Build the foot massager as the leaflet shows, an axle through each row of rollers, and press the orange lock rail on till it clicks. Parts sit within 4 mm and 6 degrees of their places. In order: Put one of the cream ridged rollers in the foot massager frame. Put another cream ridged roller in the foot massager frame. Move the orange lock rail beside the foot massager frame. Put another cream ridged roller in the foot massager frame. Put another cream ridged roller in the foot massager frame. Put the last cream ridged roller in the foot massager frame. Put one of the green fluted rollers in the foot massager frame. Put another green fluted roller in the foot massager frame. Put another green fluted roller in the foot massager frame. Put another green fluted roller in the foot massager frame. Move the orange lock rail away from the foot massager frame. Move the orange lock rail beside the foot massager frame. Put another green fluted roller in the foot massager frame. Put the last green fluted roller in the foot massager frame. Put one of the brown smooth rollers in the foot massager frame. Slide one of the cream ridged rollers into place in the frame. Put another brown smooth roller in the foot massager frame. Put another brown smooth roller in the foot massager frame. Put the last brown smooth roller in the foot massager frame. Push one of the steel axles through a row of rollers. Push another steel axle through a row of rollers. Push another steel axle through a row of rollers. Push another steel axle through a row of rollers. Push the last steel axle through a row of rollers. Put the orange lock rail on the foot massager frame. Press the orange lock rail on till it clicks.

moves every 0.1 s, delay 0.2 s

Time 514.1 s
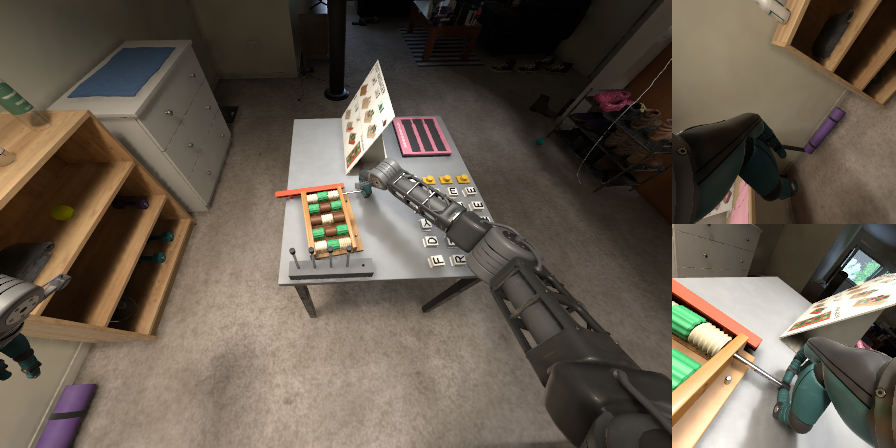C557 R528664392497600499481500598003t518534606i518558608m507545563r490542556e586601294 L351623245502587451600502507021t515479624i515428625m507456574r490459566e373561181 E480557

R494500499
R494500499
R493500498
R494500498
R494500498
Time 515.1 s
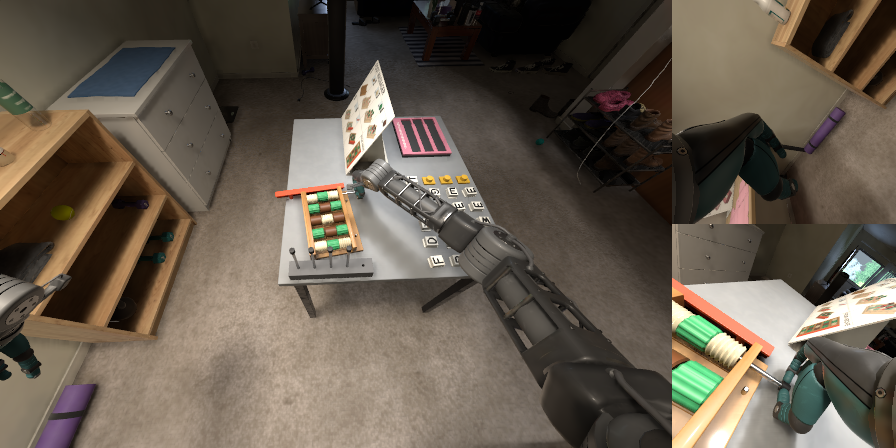C557 R522664391497600499481500598003t518534606i518558608m507545563r490542556e583602295 L351623245502587451600502507021t515479624i515428625m507456574r490459566e373561181 E480557

R493500498
R493501498e497497502
R493501498
R493501499
R493502498
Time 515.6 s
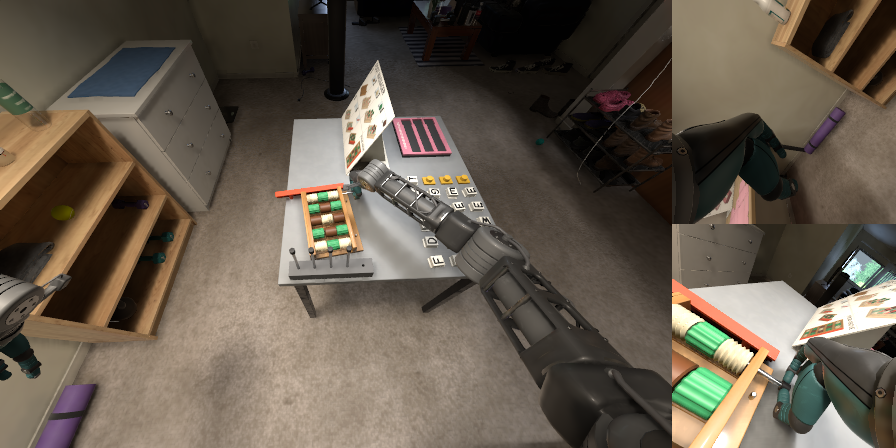C557 R519664390497600499481500598003t518534606i518558608m507545563r490542556e581602295 L351623245502587451600502507021t515479624i515428625m507456574r490459566e373561181 E480557

R493502498
R493501498
R493501498
R494501498
R494501498
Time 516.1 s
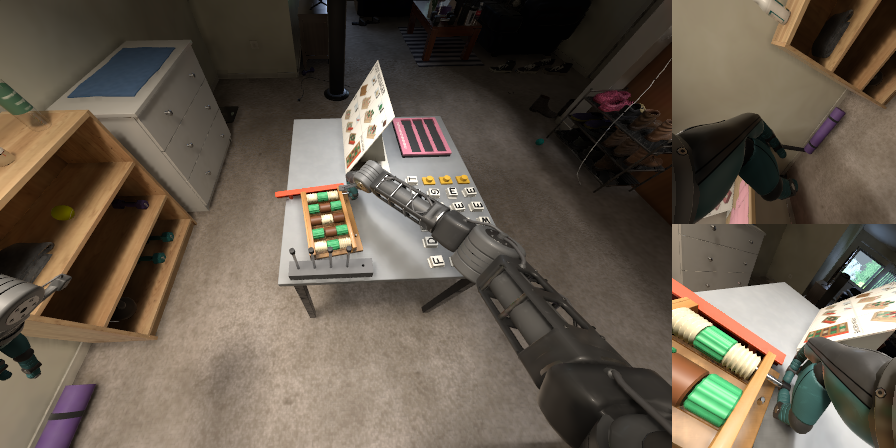C557 R516664390497600499481500598003t517534606i518558608m507545563r490542556e579601296 L351623245502587451600502507021t515479624i515428625m507456574r490459566e373561181 E480557

R501501500t500502499i501494497r499501500
R503501500
hold
hold
hold
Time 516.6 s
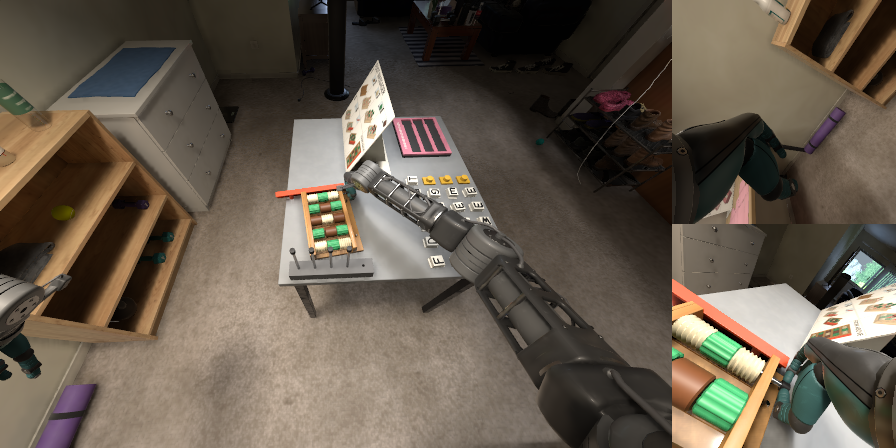C557 R514664389497600499481500598003t518534606i518558608m507545563r489543556e578602296 L351623245502587451600502507021t515479624i515428625m507456574r490459566e373561181 E480557

hold
hold
hold
hold
hold
Rt500501500i501496498
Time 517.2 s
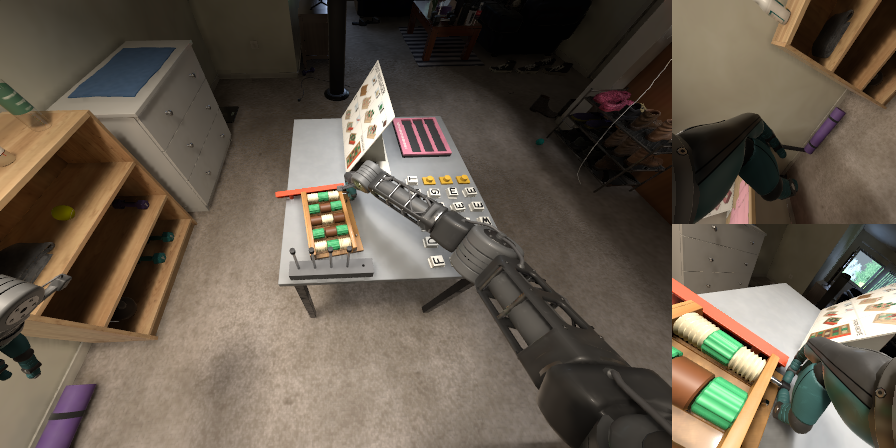C557 R515664389497600499481500598003t518534606i518558608m507545563r489543556e578602296 L351623245502587451600502507021t515479624i515428625m507456574r490459566e373561181 E480557

Ri500499500
Rt500498500i500501500
Rt500496501i500504500
Rt500494501i499508499m500500501r500499501
Rt499493501i499508499m500499505r500498505
Rt499498500i499504500m500499506r501497507
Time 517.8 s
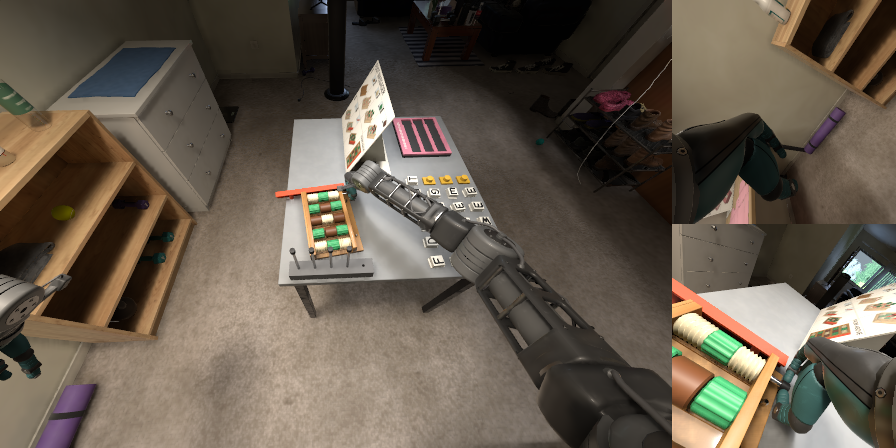C557 R515664389497600499481500598007t518531607i518561608m507545563r489543556e579602296 L351623245502587451600502507021t515479624i515428625m507456574r490459566e373561182 E480557

Rm500500506r501498507
R501500500t500502499m499500506r501499505
R505501501m499500505r500500503
R509501503
R510501503m500500502r500500501
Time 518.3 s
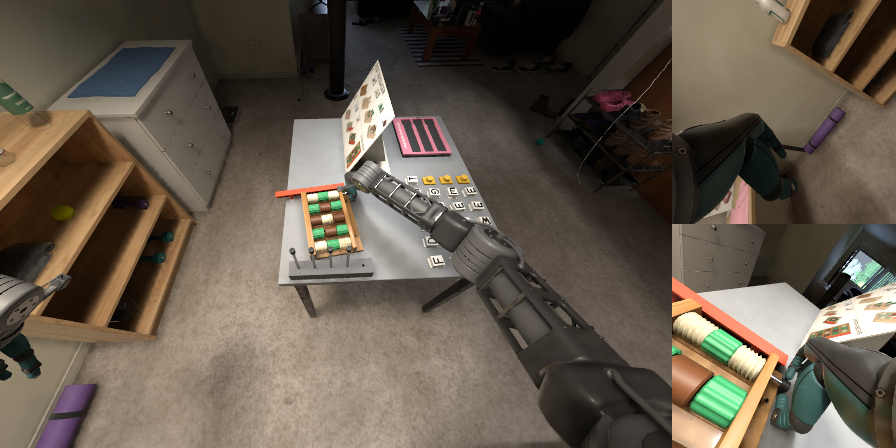C557 R516664389497600499481500598012t517528607i517566608m506544571r490540564e579602296 L351623245502587451600502507021t515479624i515428625m507456574r490459566e373561181 E480557

R509501503
hold
R502500501
Rt500502500i500497500
Rt500505500i500495500
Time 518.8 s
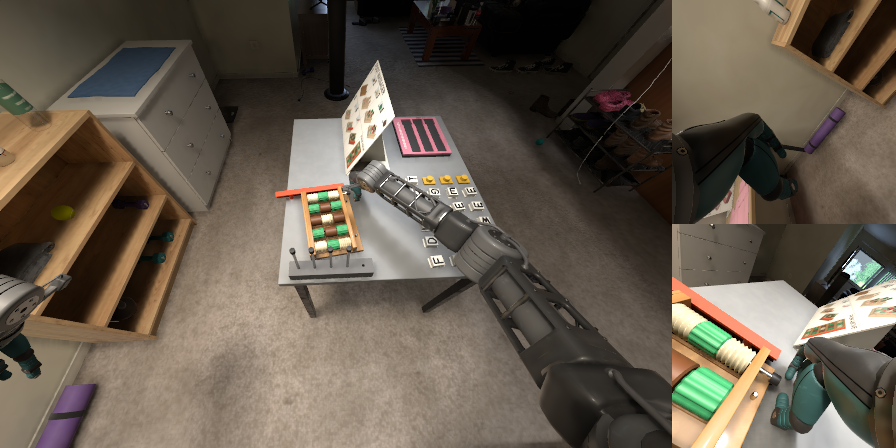C557 R519665390497600499481500598012t517528606i517566608m506544574r490540566e580602295 L351623245502587451600502507021t515479624i515428625m507456574r490459566e373561182 E480557

Ri501495500
Ri501495500
Ri501495500
Rt500501500i500495500
Rt500502500i500495500
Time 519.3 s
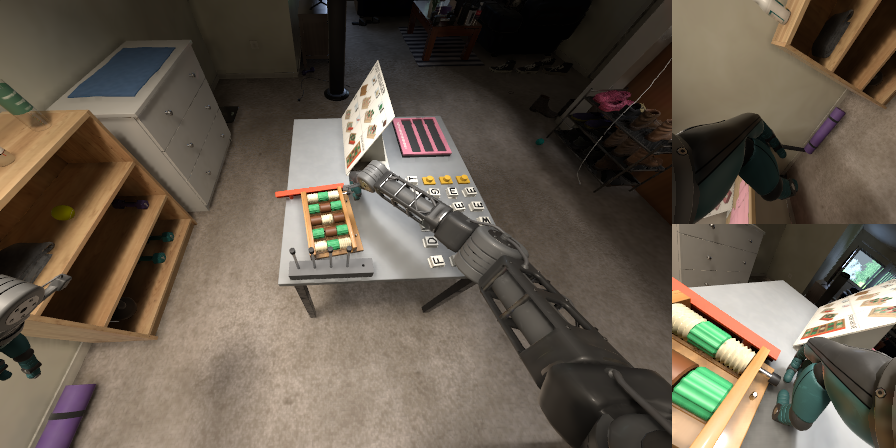C557 R519665391497600499481500598004t517533606i518561608m506544574r490540566e580602295 L351623245502587451600502507021t515479624i515428625m507456574r490459566e373561182 E480557

Rt500503500i500495500
Rt500503500i501495499
Rt500503500i501495499
Rt500503500
Rt500503500
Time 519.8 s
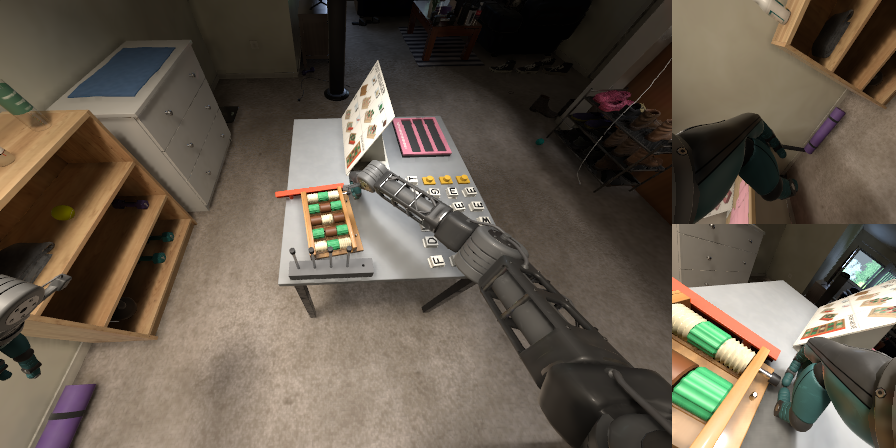C557 R519665391497600499481500598000t517536606i519554608m506544574r490540566e580602295 L351623245502587451600502507021t515479624i515428625m507456574r490459566e373561182 E480557

Rt500504500
Rt500505500
Rt500500499
Rt501503498i501496498m500500499r500500499
Rt501504497i501494497m500500497r500500497
hold
R499500500m500500497r500500497
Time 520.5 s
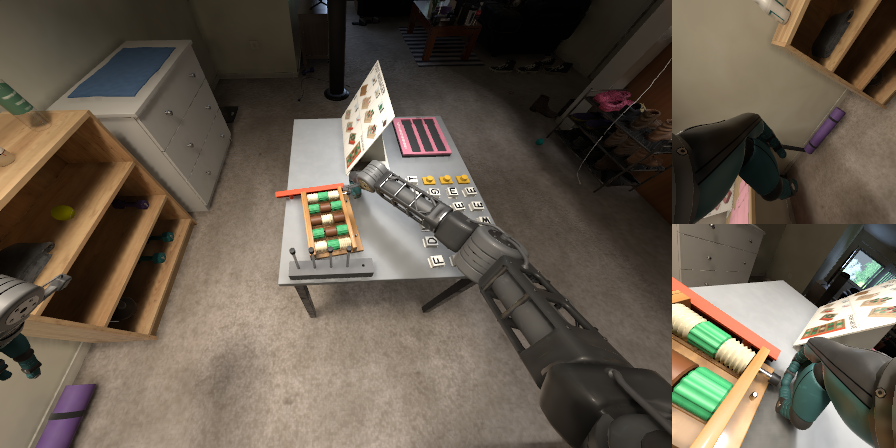C557 R519665391497600499481500598000t517540606i520551608m506544573r490540565e580602295 L351623245502587451600502507021t515479624i515428625m507456574r490459566e373561182 E480557

R497500499m500500497r500500497
R495500499m500500497r500500497
R494500499m500500497r500500497
R494500499m500500497r500501497
R494500499m500500497
